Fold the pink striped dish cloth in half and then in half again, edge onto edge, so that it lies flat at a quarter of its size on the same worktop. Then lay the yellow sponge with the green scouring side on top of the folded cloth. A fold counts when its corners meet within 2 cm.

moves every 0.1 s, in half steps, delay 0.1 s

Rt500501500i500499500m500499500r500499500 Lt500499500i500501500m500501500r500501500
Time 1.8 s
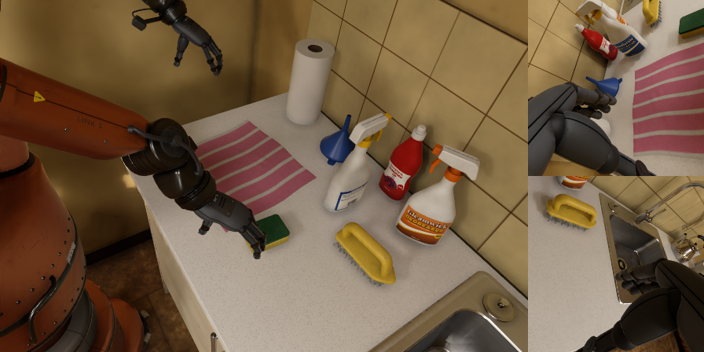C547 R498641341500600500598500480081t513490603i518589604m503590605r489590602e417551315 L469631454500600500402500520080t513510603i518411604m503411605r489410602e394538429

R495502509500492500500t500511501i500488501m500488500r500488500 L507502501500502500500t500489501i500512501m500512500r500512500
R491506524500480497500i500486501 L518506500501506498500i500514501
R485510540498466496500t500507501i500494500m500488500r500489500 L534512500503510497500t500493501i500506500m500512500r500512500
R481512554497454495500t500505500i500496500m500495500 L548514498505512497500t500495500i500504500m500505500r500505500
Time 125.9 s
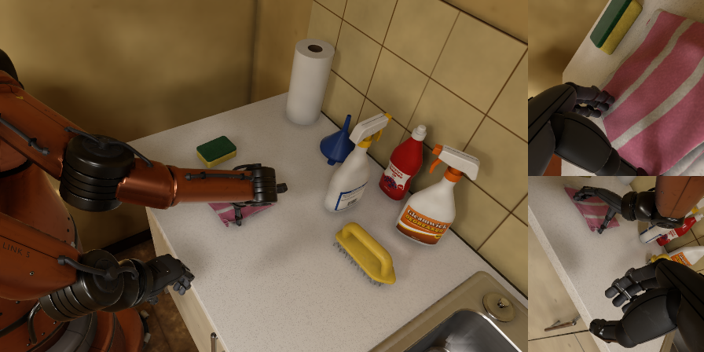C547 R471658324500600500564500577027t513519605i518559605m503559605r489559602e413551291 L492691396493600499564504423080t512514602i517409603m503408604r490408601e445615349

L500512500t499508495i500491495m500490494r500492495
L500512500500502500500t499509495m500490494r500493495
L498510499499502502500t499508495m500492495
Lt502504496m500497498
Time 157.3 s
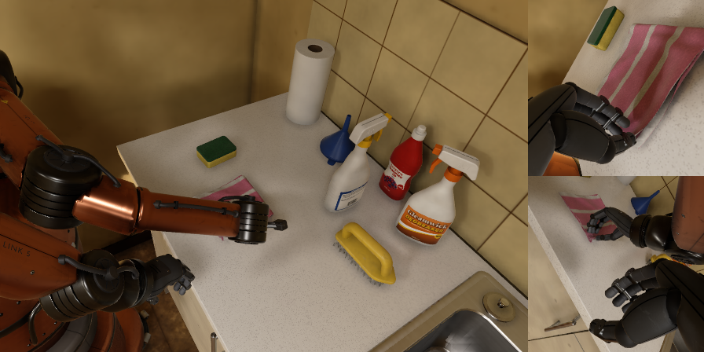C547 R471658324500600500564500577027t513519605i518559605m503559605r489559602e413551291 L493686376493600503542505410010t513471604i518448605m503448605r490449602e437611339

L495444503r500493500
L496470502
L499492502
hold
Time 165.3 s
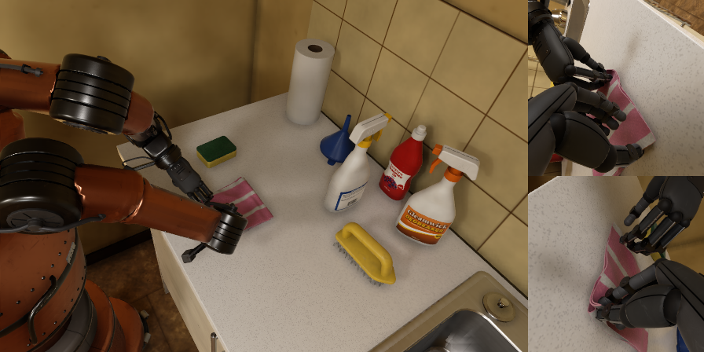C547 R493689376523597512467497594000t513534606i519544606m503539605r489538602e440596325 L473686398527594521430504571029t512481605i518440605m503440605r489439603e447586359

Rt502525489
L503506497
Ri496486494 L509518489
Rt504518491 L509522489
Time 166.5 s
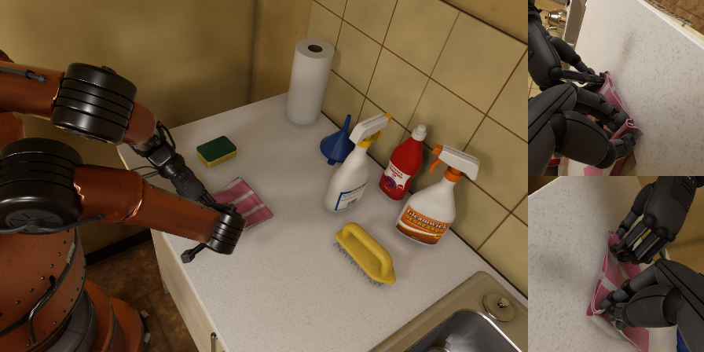C547 R493689376523597512467497594000t509542603i516544606m502540606r489538602e440596325 L476691395528594520430505571009t513467601i517447603m503444604r490445603e448589359

L503508497i501506500m500503500r500503500
L504506495m500503500
L502506494t501493498i500505499m500503500r500503500
L504508495t502492498i500506499m500504500r500503500
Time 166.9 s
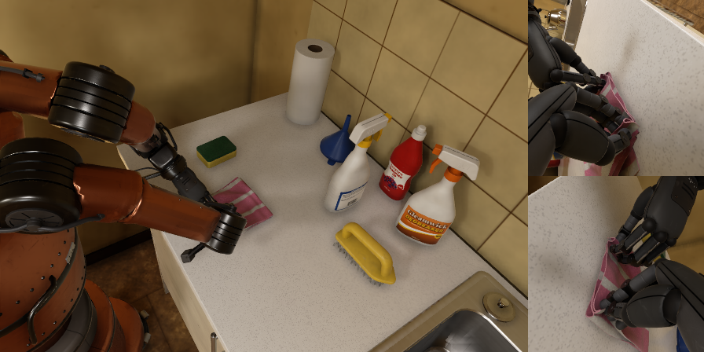C547 R493689376523597512467497594000t509542603i516544606m502540606r489538602e440596325 L477690394528594521430505571001t513464600i517451603m503448603r490448603e447589358

Lt502491497
Lt502490496i500506498m500503499r500503500
Lt502489496i500507498m500504499
hold
L498508499
Lt502488496i500508498r500502500
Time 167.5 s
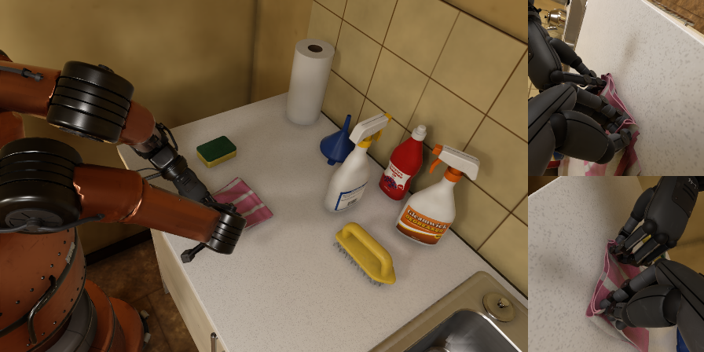C547 R493689376523597512467497594000t509542603i516544606m502540606r489538602e440596325 L477690394528594521430505571000t513464601i517451604m503451604r490452603e447589358

Lt502488495
Lm501504499
Lt502487495i500509497
R502498501 L500504500m500505499r500501500
R502492501 L500496500m500505498
R503484500 L502484501t502487494i499510496r500502500e492488494
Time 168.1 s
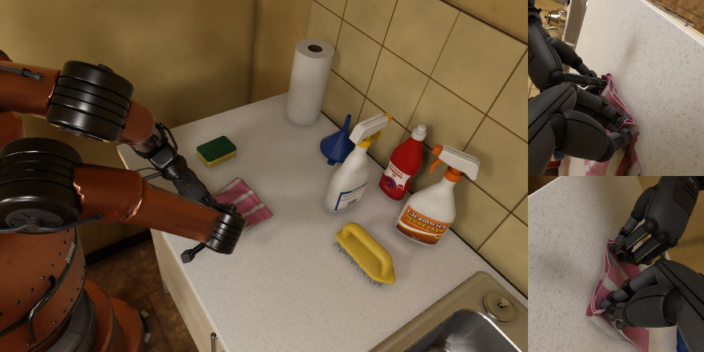C547 R493689376523597512467497594000t509542603i516544606m502540606r489538602e440596325 L477690394528594521430505571000t513463602i518451604m504451605r490454603e447588358

R503476503 L505470504t502486494i499511496m500505498
R503470503500502497500 L506462508
R503464505504506493500 L511460512
R503470505504506493500 L511466512m501505498
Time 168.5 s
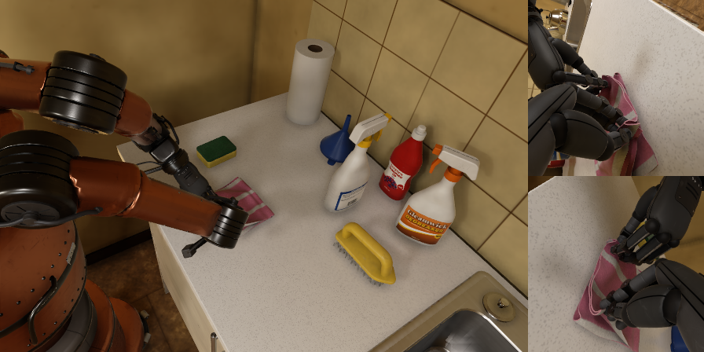C547 R494684376524596511467497594000t509542603i516544606m502540606r489538602e439593326 L478685395527594521430504571000t513463602i517451605m503452605r490455603e445583358

R502484501 L505482507
L502496501
Lm500505498
hold
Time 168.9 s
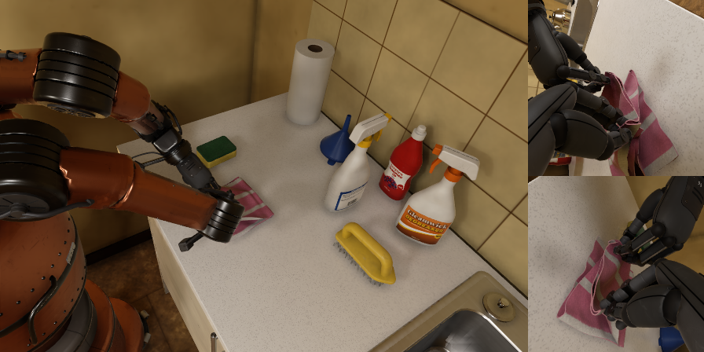C547 R494680377527595512470497595000t509542603i516544606m502540606r489538602e438589325 L480680396527594521430504571000t513463602i517451605m504452605r490456603e444579359

hold
R500510497 L496514502500508500500i500512496
R503522497499498502500 L493528505500516500500r500501500
R503526500499496504500 L492532506500518500500e522542511
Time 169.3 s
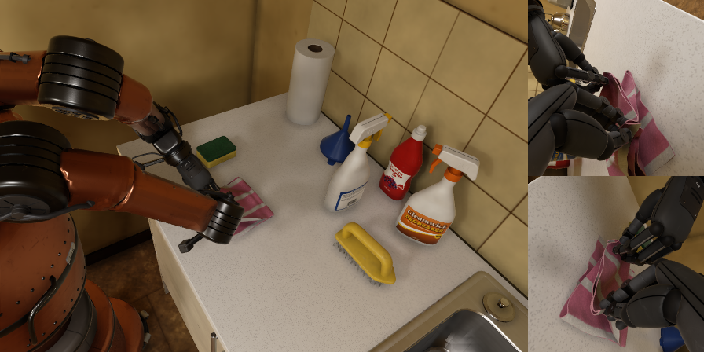C547 R494682377527596512470497595000t509542603i516544606m502540606r489538602e438589324 L479682396528594520433504574000t513463602i518451605m503452605r490456603e445580360

R503524503499496504500 L493530505500518500500t502486493
R500522500499496504500 L497526500500512500500
R498518499 L504520498500506500500m500505498
R500510500 L507516498i498512495
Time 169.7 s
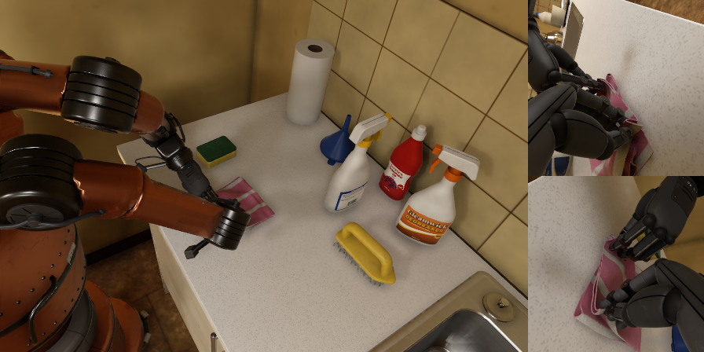C547 R495687377523597512467496594000t509542603i516544606m502540606r489538602e439597326 L479689397530594517442504581000t513462602i519451605m503453605r490456603e450589362

R500506500 L508512496
hold
hold
R502500501
hold
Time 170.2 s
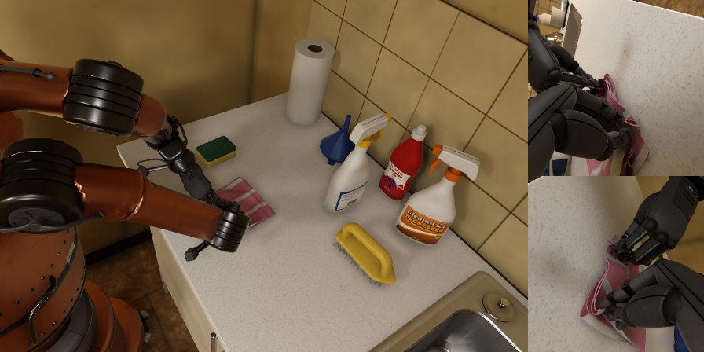C547 R494688377523596512467496594000t509542603i516544606m502540606r489538602e439597326 L480690396530594516442505581000t512462602i517451605m503453605r490457603e450590363

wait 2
L499508504
L496510507t502490496i500510496m501503498r500499500
L495510509t501501500i500503498m500498499r500494500
L493508512t500511503i500497500m500494501r500493499
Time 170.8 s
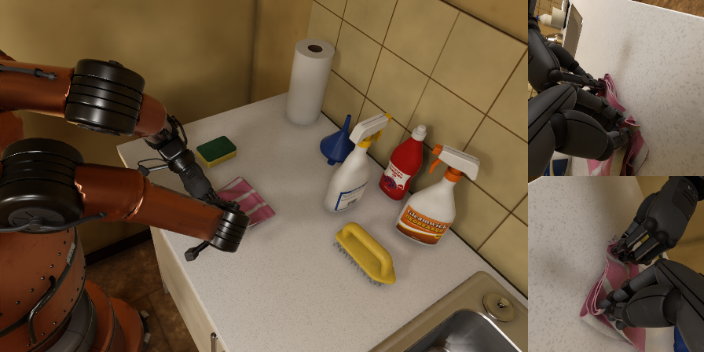C547 R494688377523596512467496594000t509542603i516544606m502540606r489538602e439597327 L480690397531594516442505581000t512462602i517451605m503453605r490456603e450590363

L491508514t500519503i500490500m500488501r500484500
L491508511t501521503i501489501m500488501r500488500
R500500500 Lt500512501i501490501m500490500
Lt500504500i501492501m500496500
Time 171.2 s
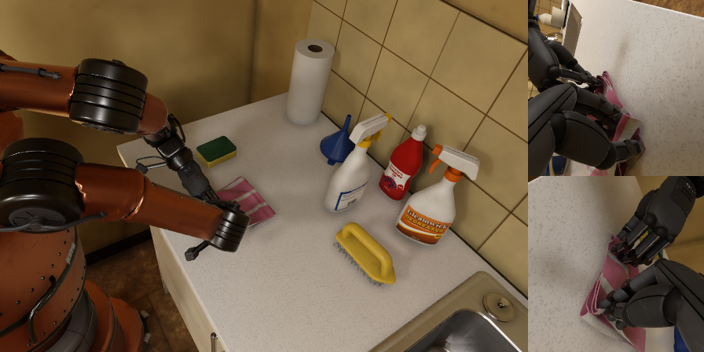C547 R494688377523596512467496594000t509542603i516544606m502540606r489538602e439597327 L478690399531594516442505581028t513481605i517443605m503440605r490441602e451591364

Li501493501m500501500
L500506500t500499500
Lt500499500i502493501
hold
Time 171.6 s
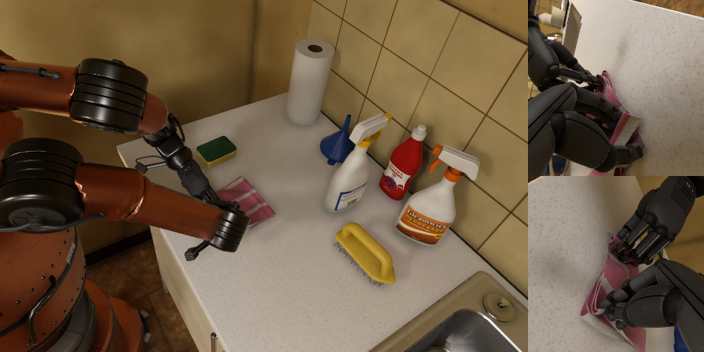C547 R494688377523596512467496594000t509542603i516544606m502540606r489538602e439597327 L478690399531594516442505581028t513481605i517440605m503440605r490440602e451591365

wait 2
L503500497
L504492495t500505500i501490501m500495500r500495500
L503480497i501491501e491486490
L497470500t500505500m500495500r500495500
